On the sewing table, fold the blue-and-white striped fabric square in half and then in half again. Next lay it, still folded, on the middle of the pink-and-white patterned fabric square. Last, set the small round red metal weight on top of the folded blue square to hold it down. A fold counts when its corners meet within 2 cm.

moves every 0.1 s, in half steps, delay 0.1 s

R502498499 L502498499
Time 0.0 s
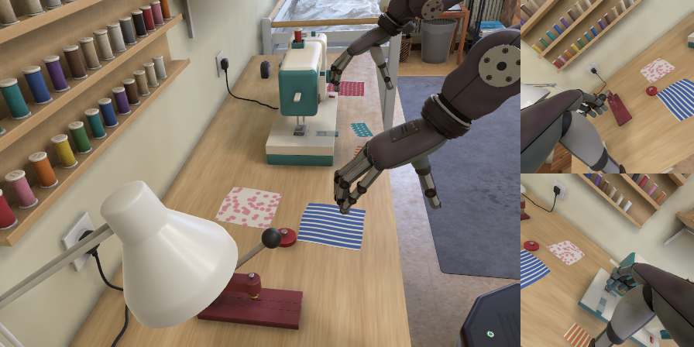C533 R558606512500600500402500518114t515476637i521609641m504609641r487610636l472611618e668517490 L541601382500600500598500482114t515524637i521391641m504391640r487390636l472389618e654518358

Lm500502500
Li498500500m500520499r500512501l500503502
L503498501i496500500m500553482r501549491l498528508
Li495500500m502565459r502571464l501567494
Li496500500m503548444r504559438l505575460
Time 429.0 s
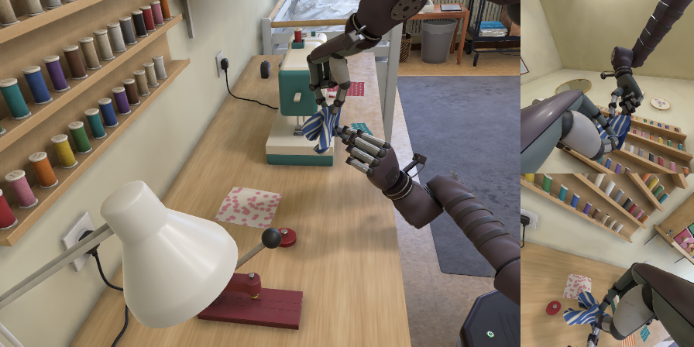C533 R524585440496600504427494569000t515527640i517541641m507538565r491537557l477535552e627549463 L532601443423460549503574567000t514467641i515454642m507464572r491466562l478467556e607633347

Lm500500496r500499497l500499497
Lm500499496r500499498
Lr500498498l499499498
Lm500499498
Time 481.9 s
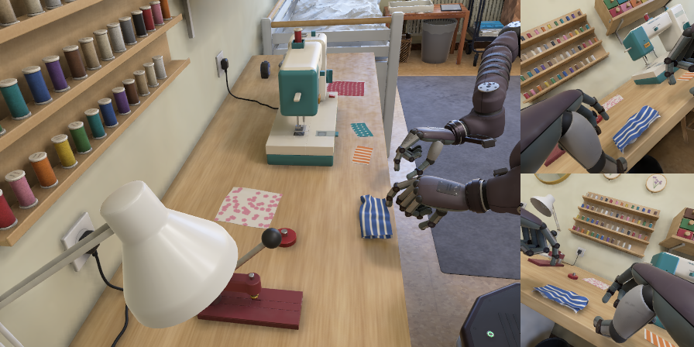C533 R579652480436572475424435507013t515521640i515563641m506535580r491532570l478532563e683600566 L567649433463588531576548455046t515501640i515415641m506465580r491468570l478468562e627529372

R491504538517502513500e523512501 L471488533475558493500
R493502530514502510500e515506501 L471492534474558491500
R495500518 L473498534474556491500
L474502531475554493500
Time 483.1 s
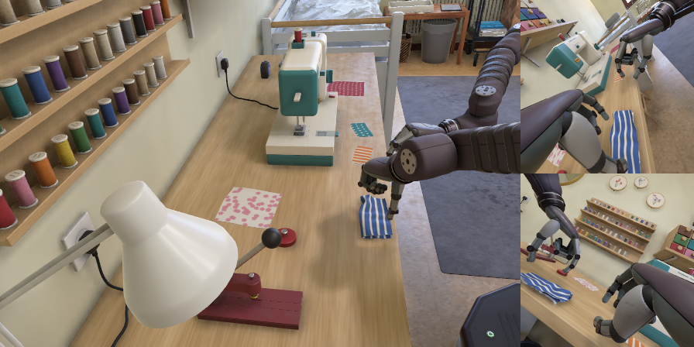C533 R576653488430570483429429500013t515521640i515563641m506535580r491532570l478532563e687601567 L555651447493599512518514403047t515502640i515415641m506465580r491468570l478468562e608571342

L483520533480548492500
L488518529484540495500e455564563
L492514521486530496500
L495508512491518499500
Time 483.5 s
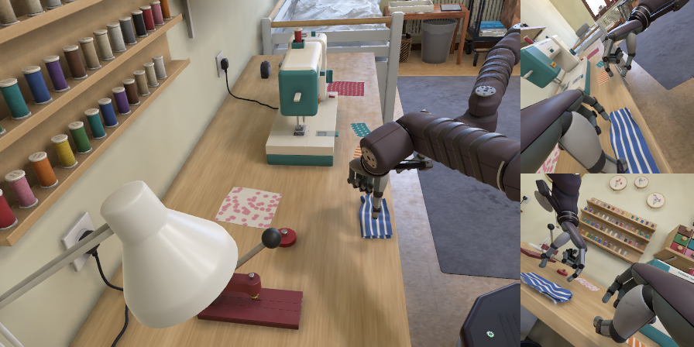C533 R576653488430570483429429500013t515521640i515563641m506535580r491532570l478532563e687601567 L552655452499600503491503400047t515502640i515415641m506465580r491468570l478468562e599584351

hold
hold
L501498497
hold
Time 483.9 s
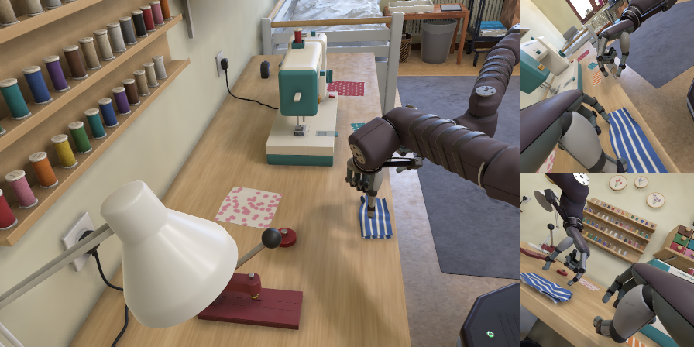C533 R576653488430570483429429500013t515521640i515563641m506535580r491532570l478532563e687601567 L552656453500600500486500401047t515502640i515415641m506465580r491468570l478468562e598585353

hold
hold
L499498498
hold
hold
L501498497
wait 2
L504512499502500499500
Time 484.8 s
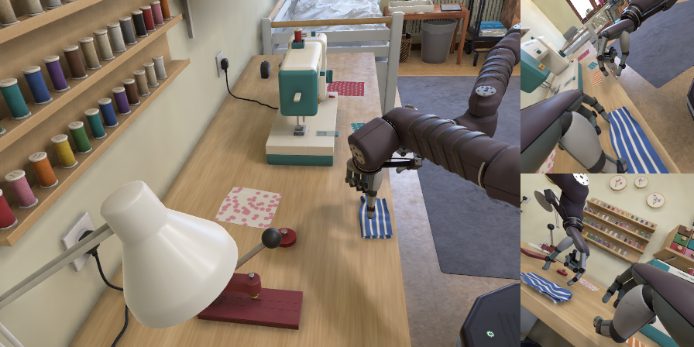C533 R576653488430570483429429500013t515521640i515563641m506535580r491532570l478532563e687601567 L552656452500600500486500401047t515502640i515415641m506465580r491468570l478468562e599585353

L504526499504500499500
L504536499
L504534499
L502528499
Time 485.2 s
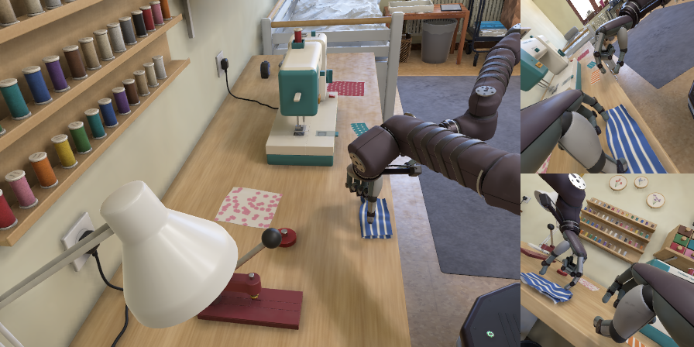C533 R576653488430570483429429500013t515521640i515563641m506535580r491532570l478532563e687601567 L552661452500600501486501401047t515502640i515415641m506465580r491468570l478468562e598588353

L502520499
L499514498
L501510497
L501506497501494502500
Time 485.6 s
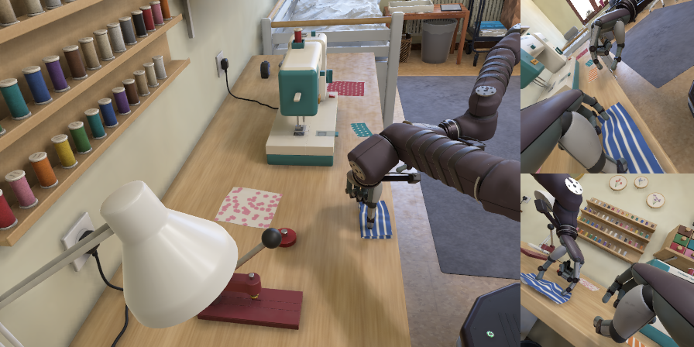C533 R576653488430570483429429500013t515521640i515563641m506535580r491532570l478532563e687601567 L552664452500600501486501401047t515502640i515415641m506465580r491468570l478468562e598589353

L501504497500488500500
L501504496500476500500e507482489
L500504494502468499500
L500504494502460499500
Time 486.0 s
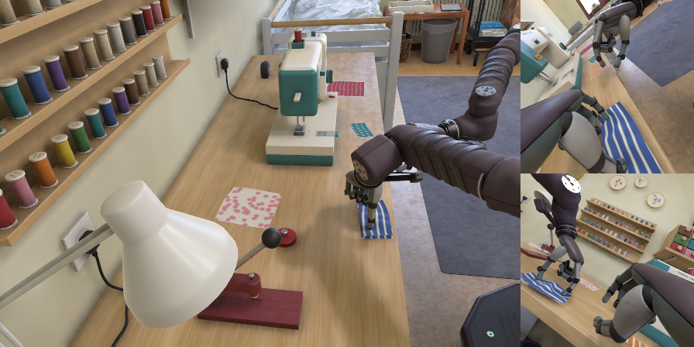C533 R576653488430570483429429500013t515521640i515563641m506535580r491532570l478532563e687601567 L551664452500600501498501400047t514501640i515414641m506465580r491468570l478468562e599585352

L501504491502456499500
L502504493500456500500t502500500
L504504492502460499500e515436508
L504502494502472499500
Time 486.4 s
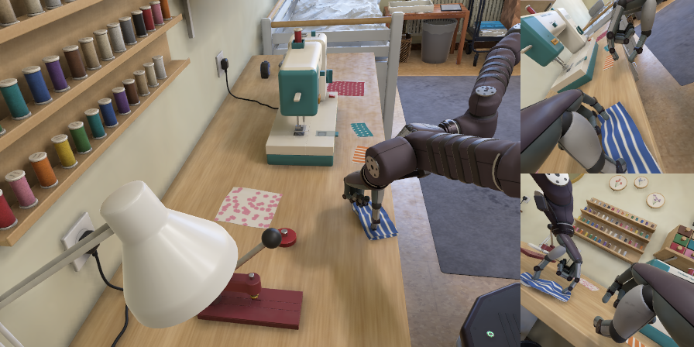C533 R576653488430570483429429500013t515521640i515563641m506535580r491532570l478532563e687601567 L551664451499600501523501403047t514502640i515414641m506465580r491468570l478468562e601574353

Lt502500500i499501500
hold
Lt503500500
hold
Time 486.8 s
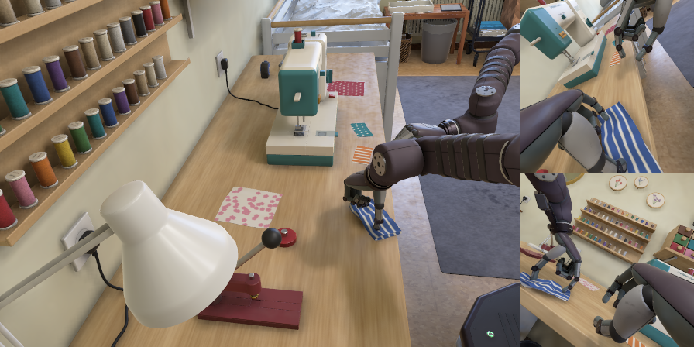C533 R576653488430570483429429500013t515521640i515563641m506535580r491532570l478532563e687601567 L551664451499600501529501404046t515502639i514415641m506465580r491468570l478468562e602571353

L503502497500498500500t502503500i500497499
L501502497500490500500t502504500i500496499
L501502496501480502500t502504500e506472513
L501502496501468502500t501503500i500499501
L503502495502460499500
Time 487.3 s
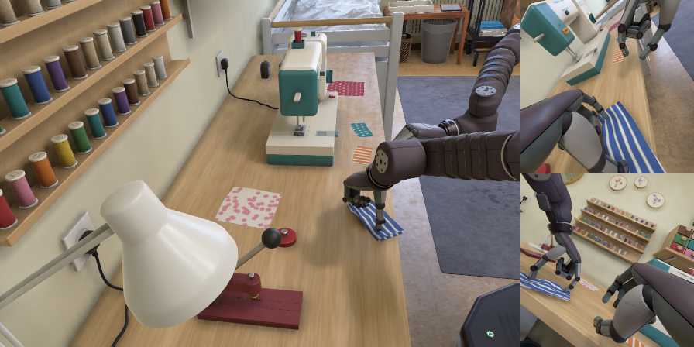C533 R576653488430570483429429500013t515521640i515563641m506535580r491532570l478532563e687601567 L551664451499600500538501408052t516505639i514411640m506465580r491468570l478468562e603567355

L504502494502454499500
L504502494502452499500i501500500
L504502492502450499500
L501502491503450501500i500501500
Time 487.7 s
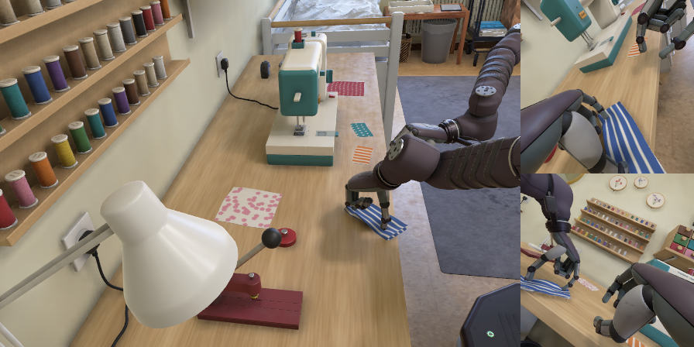C533 R576653488430570483429429500013t515521640i515563641m506535580r491532570l478532563e687601567 L551664450499600501562501421053t515506639i515411641m506465580r491468570l478468562e603569352

L503502491503450501500t501499500
L504502492501450502500t501499500
L506502492500450500500t501499500
L506502494500450500500t501499500
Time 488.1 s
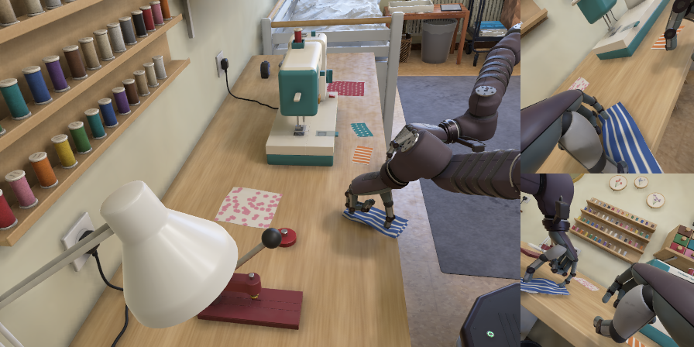C533 R576653488430570483429429500013t515521640i515563641m506535580r491532570l478532563e687601567 L551664449499600500582501443052t515505639i515412641m506465580r491468570l478468562e602574350

L506502494501450502500
L506502494501452502500
L506502494501458502500i500499500
L506502494500464500500t502500501
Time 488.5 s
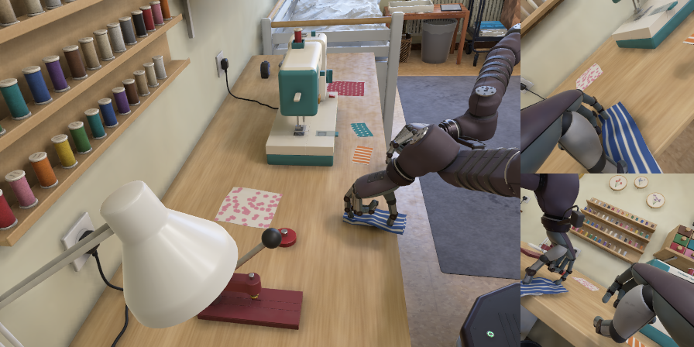C533 R576653488430570483429429500013t515521640i515563641m506535580r491532570l478532563e687601567 L552664448498600500595502468051t514504639i515412641m506465580r491468570l478468562e601575353

L507502496500472500500
L506502498501480502500t503500501
L504504499501488502500t503500500
L504504499
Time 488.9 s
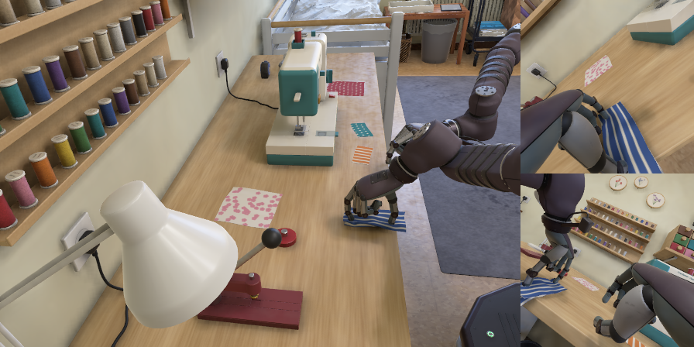C533 R576653488430570483429429500013t515521640i515563641m506535580r491532570l478532563e687601567 L552664447498600500598502481052t515505640i515411641m506465580r491468570l478468562e600576355

Lt501498500i500503500m500500499
Lt501493501i501508500m500500497r500499497l500500498
Lt501492501i501509500m500500496r500500496l500500497
Lt501494501i500505500m500500496r500500496
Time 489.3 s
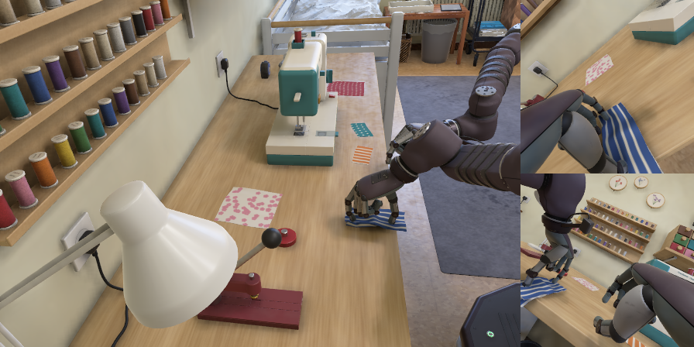C533 R576653488430570483429429500013t515521640i515563641m506535580r491532570l478532563e687601567 L553664447499600500598501482047t514503640i516418641m506465577r491468567l478468561e600576355

Lt501493500i499503499m500500496r500499496l500499497
Rt500498500i500502500 Lm500500496r500499497l500499497
L501496497t501494500m500500497l500499497
L501484497t501494500i500501500m500499499r500499499
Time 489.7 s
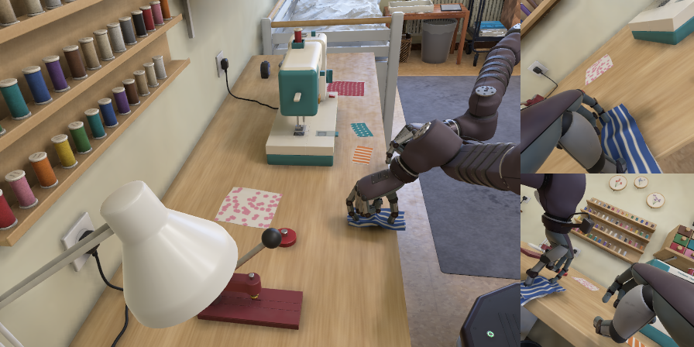C533 R576653488430570483429429500015t515520639i515564641m506535580r491532570l478532563e687601567 L553664447499600500598501482042t514500640i515421640m506465572r491467563l478467557e600576355

L501470497t501491500i501505500m500499499
L502460499t501491500i501508500m500499497r500499498l500499498
L502466499502514499500t500492500i500507499m501500496r500499497
L500478500503532495500t500505500i500500501m501500500r500500499l499500500
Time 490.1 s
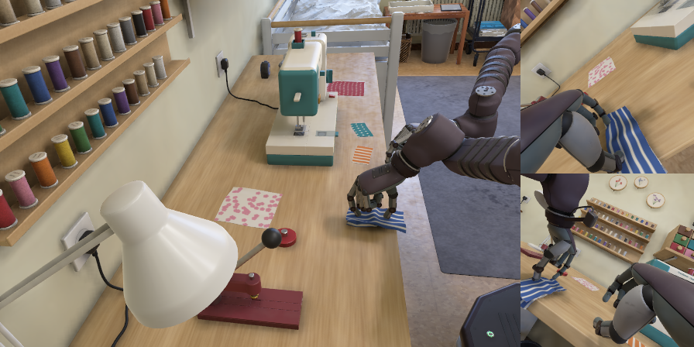C533 R576653488430570483429429500016t515519639i515565641m506535580r491532570l478532563e687601567 L553659447498600500598502480028t515489640i516428640m507464569r491466561l478466555e601572354

L499490498506550492500t500495500i500509501m500501511r500502509l500502508
L499494498507560489500t500494500i500510501
L499496498509566489500t500491500i500506500
L500496500509568489500t500492500i500504500e513486483
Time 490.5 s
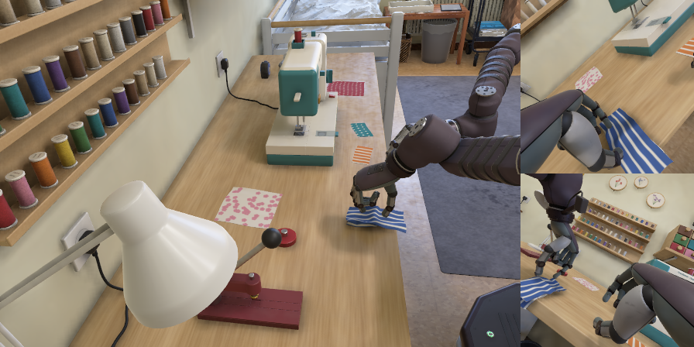C533 R576653488430570483429429500016t515519639i515565641m506535580r491532570l478532563e687601567 L553658447505600503586497449018t515484640i515437641m507465580r491468570l478468562e604569349

L498494501510562491500t500501500
L498494501506540494500t500497499i500508498m500500498r500500498l500500499
L500496500t500500499i500501500m500500499r500501500l500501500
L502498499502506499500t500494499i500503499m500500499r500500499l500500499
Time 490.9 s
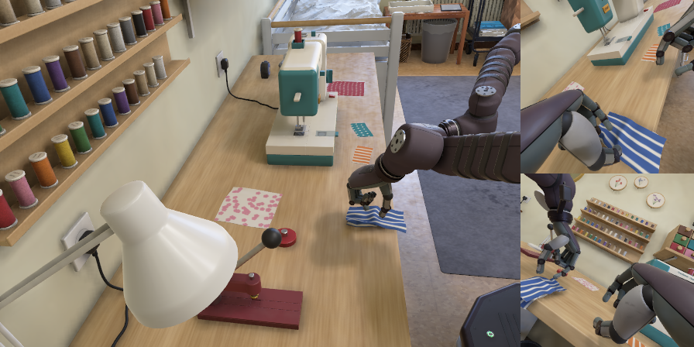C533 R576653488430570483429429500016t515519639i515565641m506535580r491532570l478532563e687601567 L553657448510599505569496427012t515481639i515442640m507465579r491468569l478468562e606567348

Lt500497501i500497501m500500501r500500501l500500501
Lt500498500i500501499
Li500498501
Re491486499
Re473458496
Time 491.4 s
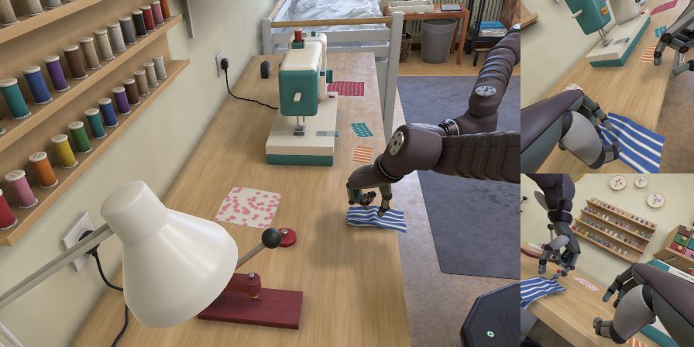C533 R576653488430570483429429500016t515519639i515565641m506535580r491532570l478532563e687601567 L553657448511599505568496427011t515478639i515440640m507465580r491468570l478468563e606567348

Re457428491 Lt500500501
Re446414484
Re442412477
Re443412472
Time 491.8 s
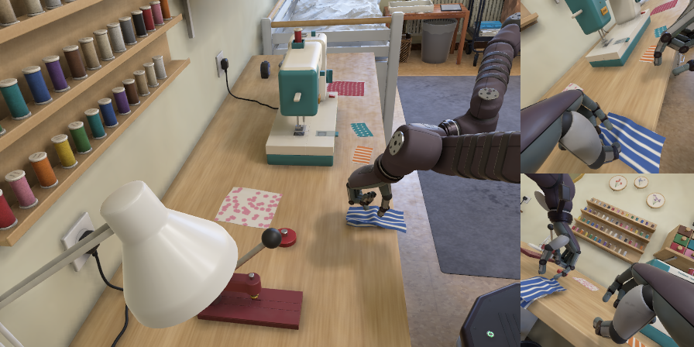C533 R576653488430570483429429500016t515519639i515565641m506535580r491532570l478532563e679588565 L553658448511599505568496427011t515478640i515439641m507465580r491468570l478468563e606567348

Re443416468
Re444420463
Re442424458
Re443428453
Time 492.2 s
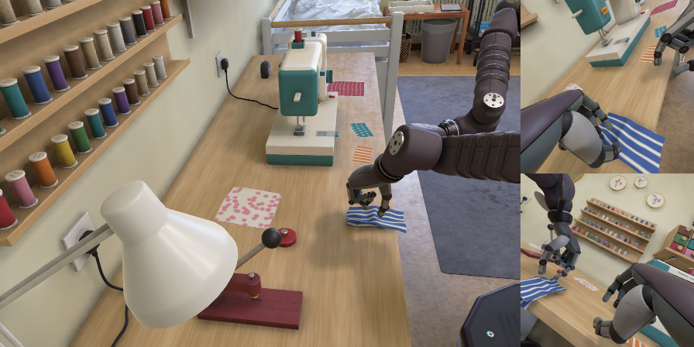C533 R576653488430569483429429500016t515519639i515565641m506535580r491532570l478532563e669573559 L553657448511599505568496427011t515478640i515439641m507465580r491468570l478468563e606567348

Re444432449
Re447436448
Re449442445
Re450446442
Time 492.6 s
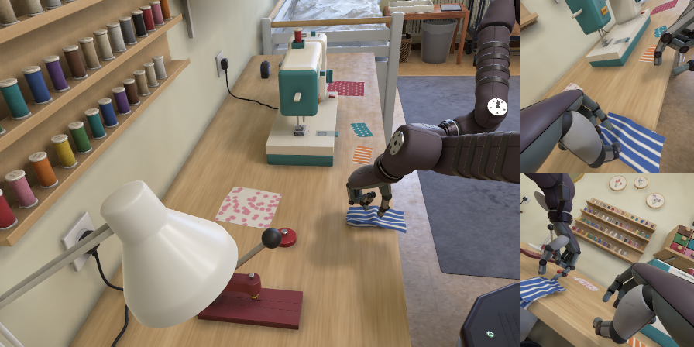C533 R576653488430569483430429500016t515519639i515565641m506535580r491532570l478532563e660562550 L553657448511599505568496427011t515478640i515439641m507465580r491468570l478468563e606567348

Re452450442
Re455454439
Re457458438
Re457462438
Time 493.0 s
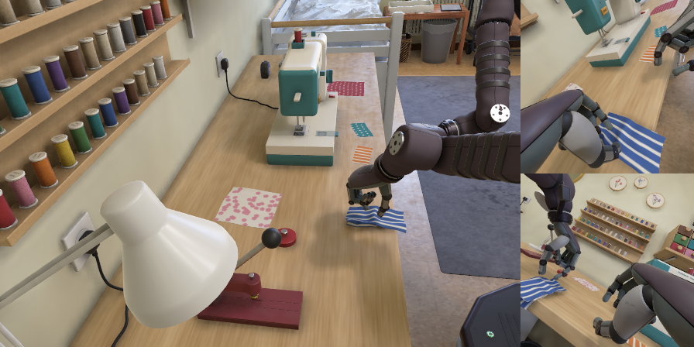C533 R576653488430569483430429500016t515519639i515565641m506535580r491532570l478532563e652554540 L553657448511599505568496427011t515478640i515439641m507465580r491468570l478468563e606567348

Re458466436
Re460470435
Re462472433
Re462474433
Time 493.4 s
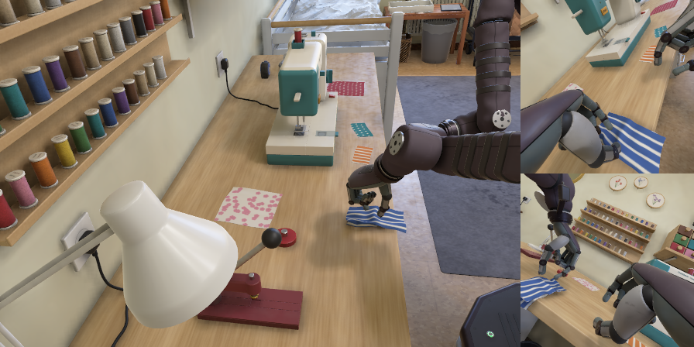C533 R576653488430569483429429500016t515519639i515565641m506535580r491532570l478532563e646548529 L553658448511599505568496427011t515478640i515439641m507465580r491468570l478468563e606567348

Re463478430
Re465482429
Re466484427
Re465488423
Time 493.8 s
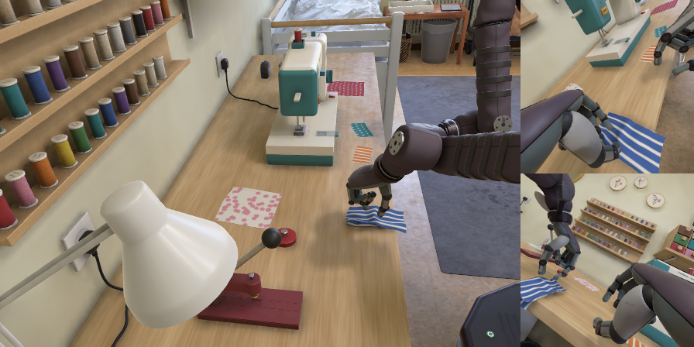C533 R576653488430569483429429500016t515519639i515565641m506535580r491532570l478532563e640544516 L553658448511599505568496427011t515478640i515439641m507465580r491468570l478468563e606567348

Re466490421
Re467494418
Re468498414
Re468502412
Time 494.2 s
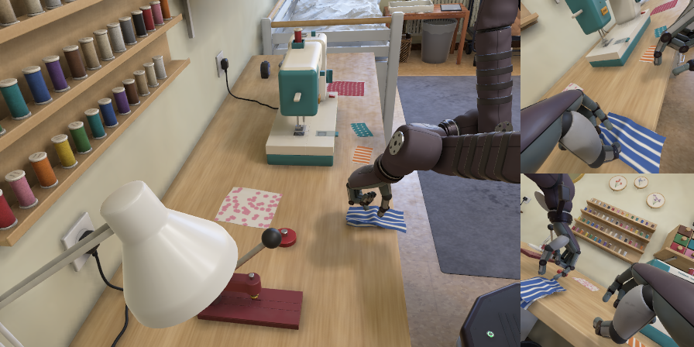C533 R576653488430570483429429500016t515519639i515565641m506535580r491532570l478532563e634543502 L553657448511599505568496427011t515478640i515439641m507465580r491468570l478468563e606567348

Re468506407
Re475510416 L502498499500506500500
L501498502503520497500
R501498497 L501496504504538494500e490534495
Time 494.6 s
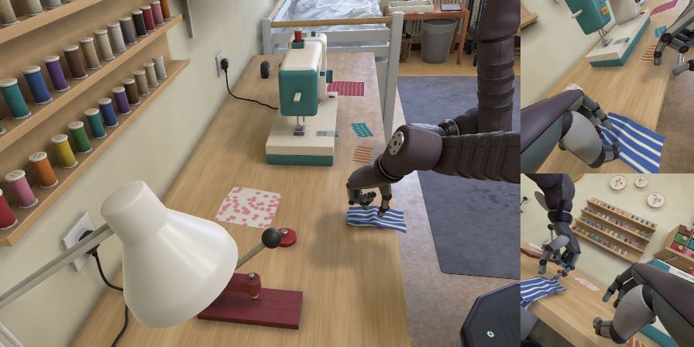C533 R576653488430570483429429500016t515519639i515565641m506535580r491532570l478532563e630544488 L553658448511599505567496425011t515478640i515439641m507465580r491468570l478468563e606568348

R502500487501504502500 L499496504506552492500e479574488
R502502468503506501500 L501496504507562489500
R503502451503510503500e488510456 L501496504509568489500
R505504437506512504500 L503494503509570489500
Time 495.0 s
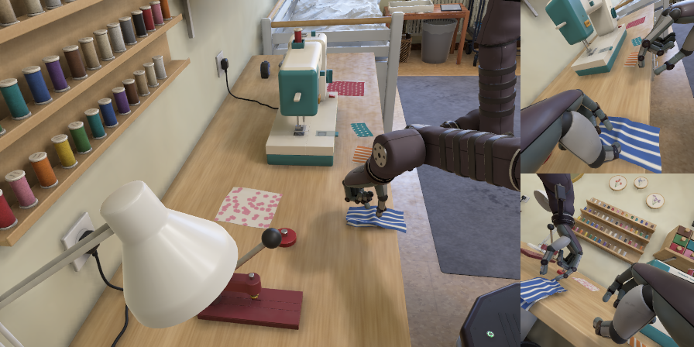C533 R576653485429569485430429501016t515519639i515565641m506535580r491532570l478532563e629545484 L553657448517598504541496409011t515478640i515439641m507465580r491468570l478468563e602581347

R509508430506514504500 L503496503509570489500
R510512425506516506500 L501496504509568489500e470580556
R509514424506516506500 L502496506507562489500
R509516424508514506500 L502500506506550492500
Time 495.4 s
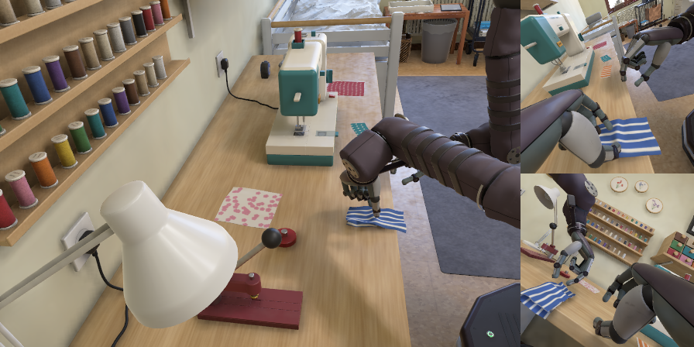C533 R577655473426567494433426505016t515519639i515565641m506535580r491532570l478532563e625549474 L553657449525597501500501400011t515478640i515439641m507465580r491468570l478468563e597596354

R507518424508514504500 L501510504503532495500
R509520424506514504500 L503522501
R507522424506516504500 L502528499
R507524424506514506500 L502528499
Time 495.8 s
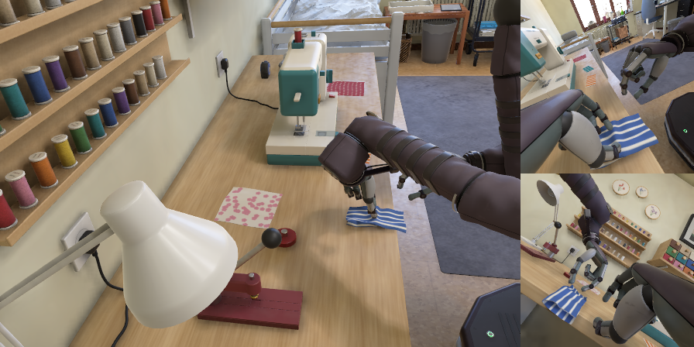C533 R578658460424565503435424508016t515519639i515565641m506535580r491532570l478532563e623555463 L553659449528596498482503402011t515478640i515439641m507465580r491468570l478468563e595599360

R507524429506514504500 L500526500
R507524437506512504500e501538430 L502522499
R507520449503510503500e512528425 L503516501
R505514463503508503500e517520429 L503510501
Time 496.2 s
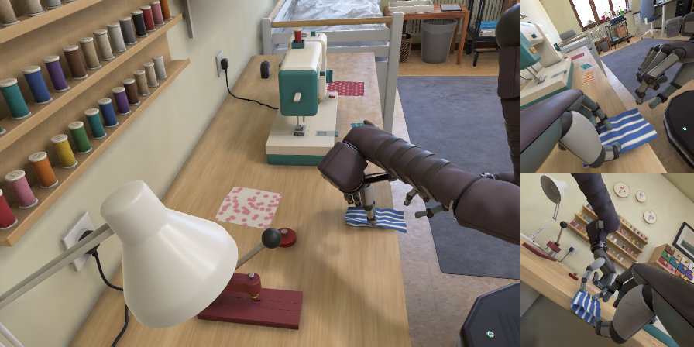C533 R579662448423563512438422510016t515519639i515565641m506535580r491532570l478532563e623562451 L553664449528596497482503402011t515478640i515439641m507465580r491468570l478468563e595601360

R504508480e513510456
Re507504481
R502500499 Lt499499500
hold
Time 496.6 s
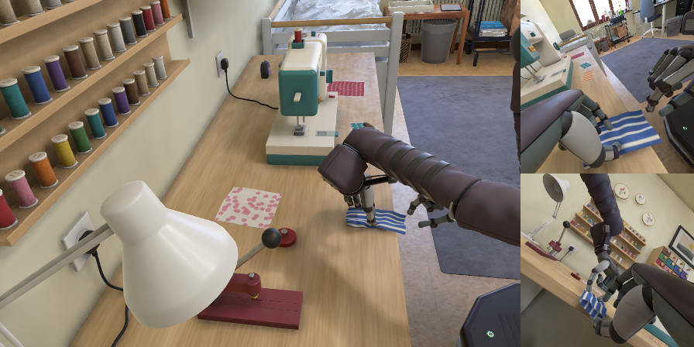C533 R580664445423562515439421511016t515519639i515565641m506535580r491532570l478532563e624564446 L553664449528596497482502402011t516478640i515439641m507465580r491468570l478468563e595601360

hold
Lt498499499
hold
R501498504
hold
L503502501t498499500
R501498502
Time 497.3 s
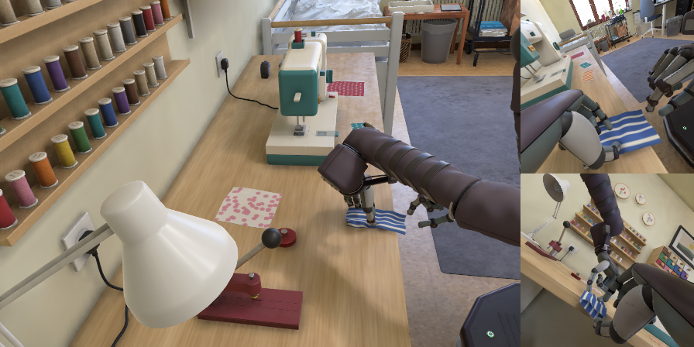C533 R580664445423562514439421511016t515519639i515565641m506535580r491532570l478532563e624563446 L553664449528596497482502402011t516478639i515439641m507465580r491468570l478468563e595602360

Lt497499501
hold
Rt500498500i500502500
R496502493501508502500t500492500i500508500e503508484
R489508480501522504500e511518461
R486516477501524504500e512524452
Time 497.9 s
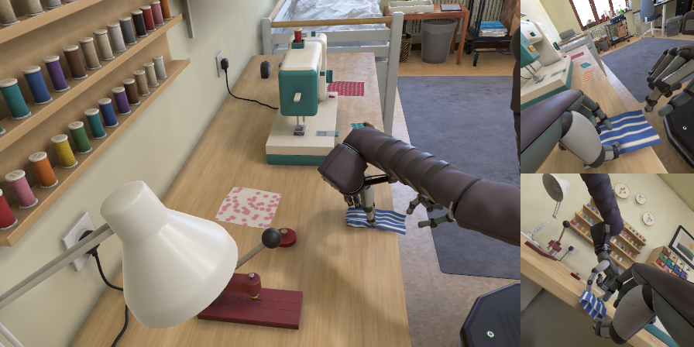C533 R579664445423561517440421513023t515515640i515570641m506535580r491532570l478532563e625564443 L553664449528596497482502402010t515477640i515439641m507465580r491468570l478468563e595601360

R488522487e509524462
R482518502e508516472
R473512509e505506484 Lt497500500
R463502514e501500497
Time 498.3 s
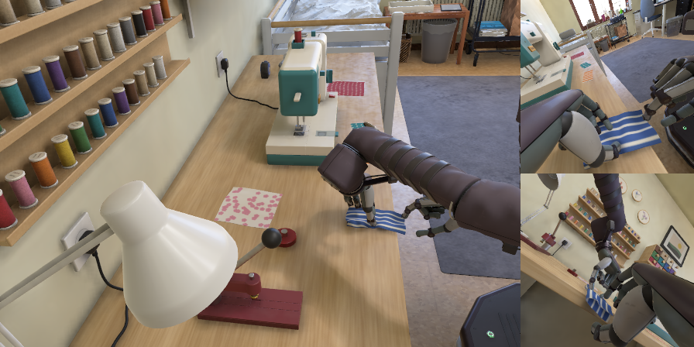C533 R576667443424560524443420517027t515512639i515573641m506535580r491532570l478532563e627568438 L553664449528596497482502402010t515477640i515439641m507465580r491468570l478468563e595601361

R457500516
R457498516
R464496513t500502500i500497500 Lt497500499
R478494509t500505500i500497499r500500499
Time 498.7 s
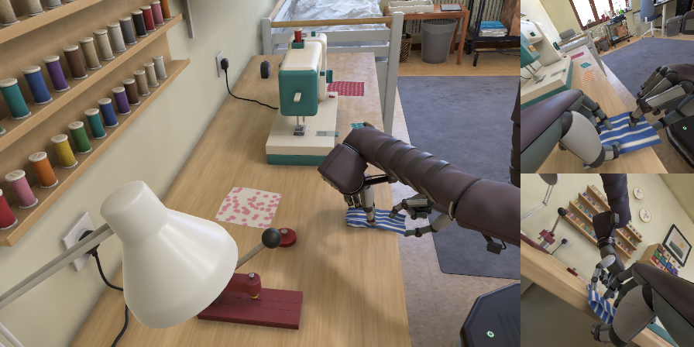C533 R568668445424560524442420517027t515512639i515573641m506535580r491532570l478532563e626567439 L553664449528596497482502402010t515477640i515439641m507465580r491468570l478468563e595601361

R493488504t500502500i500499500r500499500
R503484501t500501500i500498500
R508480499t500504499i500495499m500500498r500500498l500500498
R508482499t500504500i500495500m500499500r500501500l499500500
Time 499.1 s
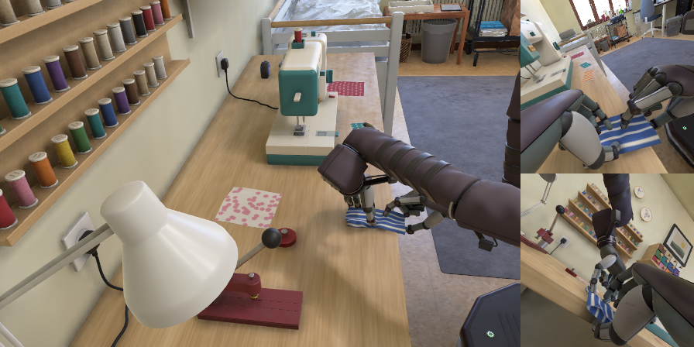C533 R566666446424560524442420517023t515515639i515569640m506535580r491532570l478532563e626565440 L553664449528596497482502402010t515477639i515439641m507465580r491468570l478468563e595601360

R508482498t500504500i500496500m500500501l500500501 Lt497500501
R506482498t500503501i500497501r500500501l500500501
R506484500t500503500i500496500
R504486501t500504500i500496500
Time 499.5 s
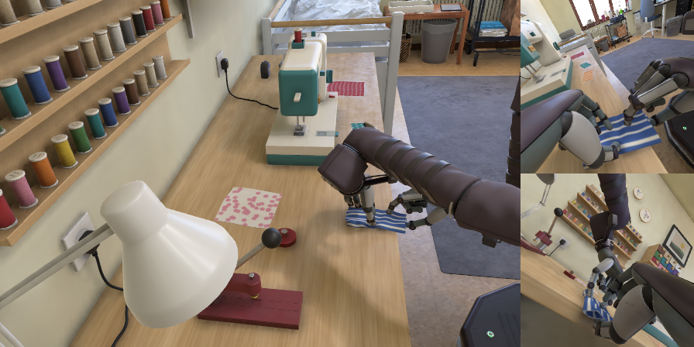C533 R567663445424560524442420517015t515520640i515564641m506535580r491532570l478532563e627562441 L553664449528596497482502402010t515477640i515439641m507465580r491468570l478468563e595601360

R501490502t500501500i500499500 Lt497501500
R499492503t500505499i500496499m500500498r500500499l500500499
Rt499500500i500499500m500500499r500499500l501500500
R501496502t500504499i500496499m500500499r500500499l500500499
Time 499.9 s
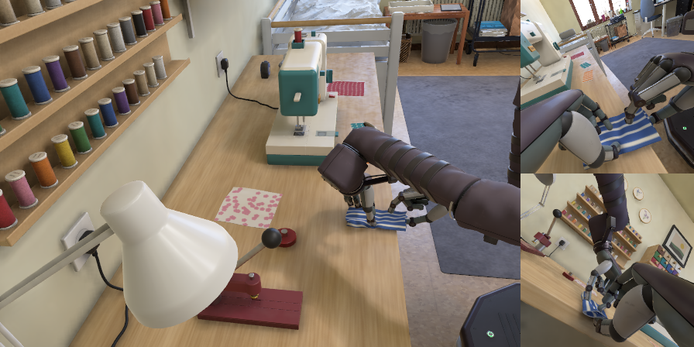C533 R567662445424560524442420517009t515524639i515560640m507535579r491532570l478532562e628561441 L553664449528596497482502402010t515477640i515439641m507465580r491468570l478468563e595601360

Rt500499500i500501500m500500501r500500501l500500501
Rt500504500i500496499m500500499r500501499l500500499
Rt500499501i500501501m500500501r500500501l500500501
Rt500503500i500497500m500500499r500500499l500500499
Rt500501501i500500501m500500501r500500501l500500501
